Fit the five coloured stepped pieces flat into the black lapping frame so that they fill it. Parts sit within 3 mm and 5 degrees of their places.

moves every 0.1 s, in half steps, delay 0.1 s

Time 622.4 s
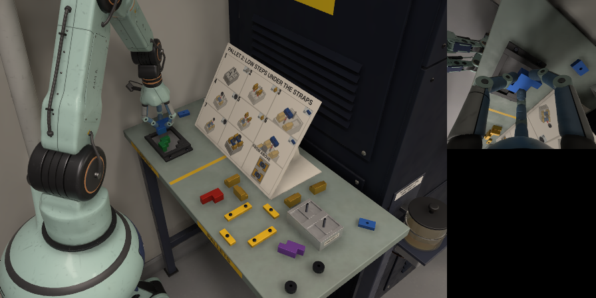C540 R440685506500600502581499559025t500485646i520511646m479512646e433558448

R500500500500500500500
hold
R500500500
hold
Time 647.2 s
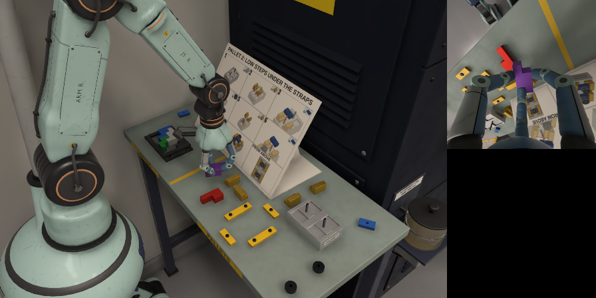C540 R485679447501600499551500586028t500480646i523513647m484510646e443548417

R429500584502474503500t501507497i487491494m508499497
R431500583501474502500
R431500583501474502500
R431502583501474502500
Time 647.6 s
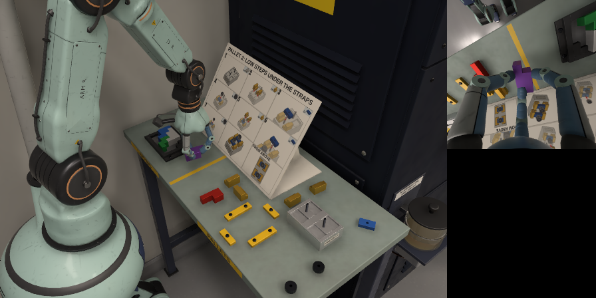C540 R470679465500600499532500595028t500480646i523513647m484510646e439548422

R431504583503474500500
R435508579502474503500
R445516566502478503500
R457524552501482502500
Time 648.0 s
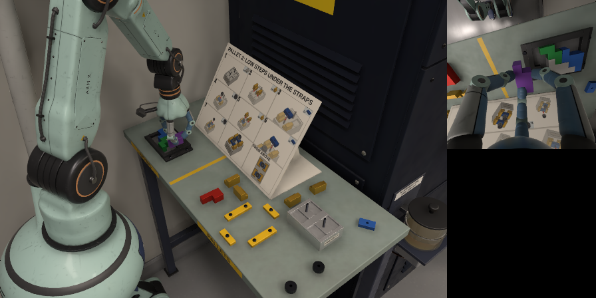C540 R455681482500600500513500599028t500480646i523513647m484510646e437550430

R474526531501490502500
R488524514
R498514504
hold
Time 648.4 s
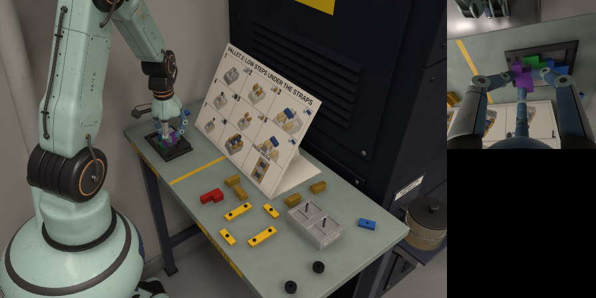C540 R451686488500600500507500600028t500480646i523513647m484510646e437554438

Rt501507497m507499497
hold
hold
R501502502
R502506503498500504500
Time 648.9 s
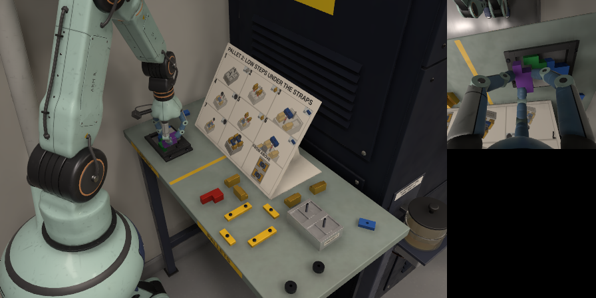C540 R451686488499600501507500600028t500480646i523513647m484511646e437554438

R504508502498500507500
R504510502499502506500
R501510502
R500508500
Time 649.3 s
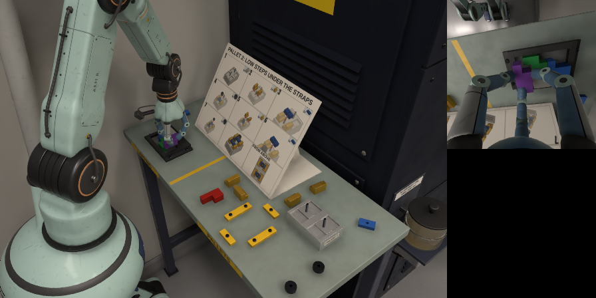C540 R451688488496600500508501600028t500480646i523513647m484511646e439555440

R497506500498500501500
R497506500500500503500t501507497i486491493m507499498
R497504502500500503500
R497502500500500503500
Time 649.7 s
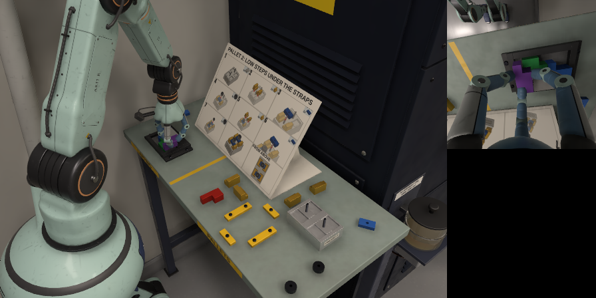C540 R451689488494600499508501600028t500480646i523513647m484511646e440556442

R497502500501500504500
R500504500501500507500
R501504502499500508500
R503504500497500510500
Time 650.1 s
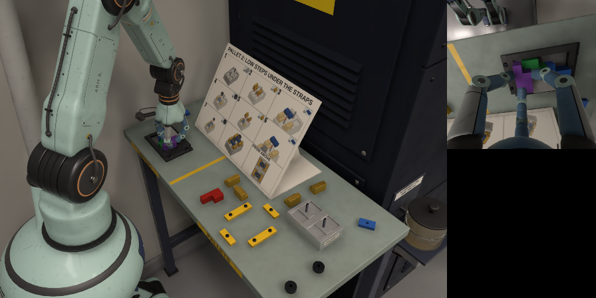C540 R450690488490600499508502600028t500480646i523514647m484511646e441557442

R503504500499500508500
hold
hold
hold
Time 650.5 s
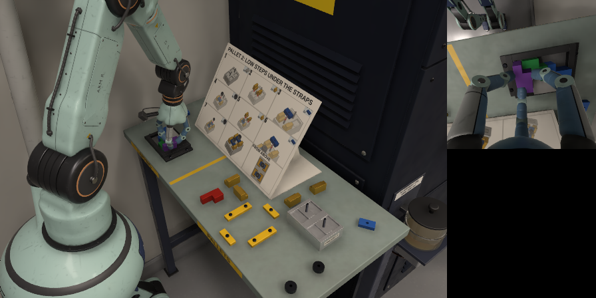C540 R451691488486599499508502600028t500480646i522514647m484511646e443558443

Rt500503499i493495497m504500499
Rt500499500i499500500m501500500
Rt500498500i502501500m498501500
Rt500496500i503502500m496502500
Rt500489500i508504500m489506500
Rt500489500i506503500
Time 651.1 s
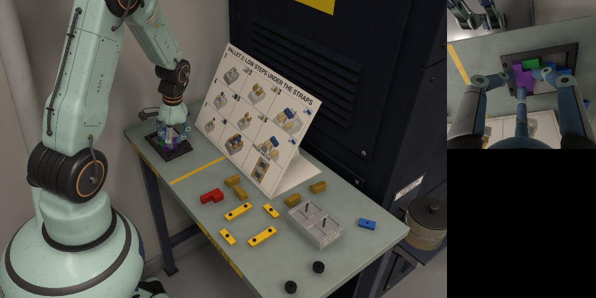C540 R451691489486599499508502600033t500477646i525515647m482512646e443558443

Rt500493500i502501500
hold
Ri499499500
Rm499500500
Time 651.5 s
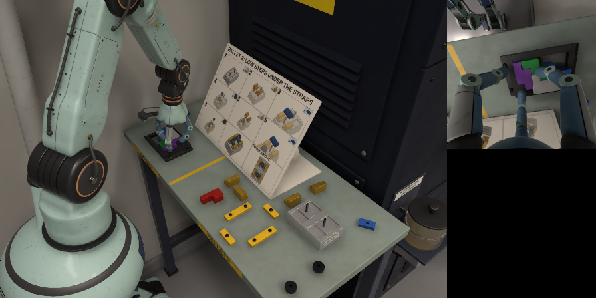C540 R451691489486599499508502600050t500467646i529517647m472517647e443558443

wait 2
R500484500
R503468495
R519464472500504497500
R536468446501508494500
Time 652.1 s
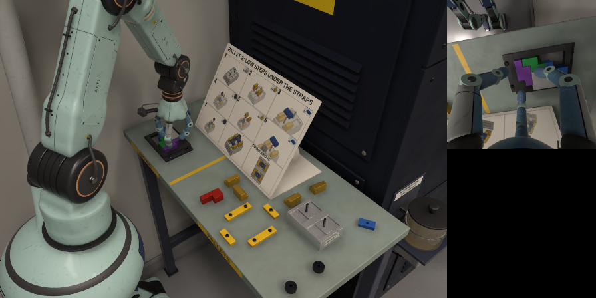C540 R451686487486599499508502600050t500467646i529517647m471517647e441556441

R551478426499512493500
R557490417499512493500
R558498416499512493500
R558500413499512493500
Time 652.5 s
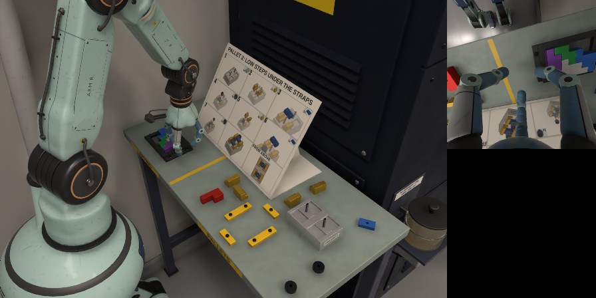C540 R462682471491600501517501599050t500467646i529517647m471517647e441551429

R558500413498512494500
R561500413497514492500
R560504414498512491500
R555508418498512491500
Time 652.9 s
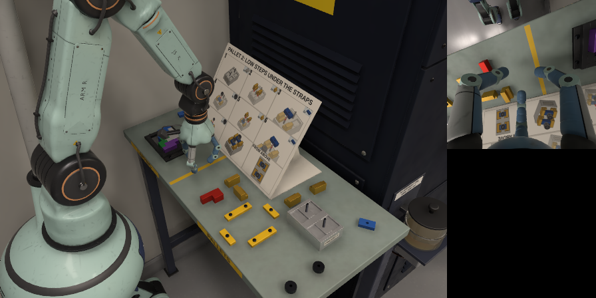C540 R475683453496600501526500597050t500467646i529517647m471517647e442549420

R549516430498510494500
R538524445496508495500
R522526467
R508522488
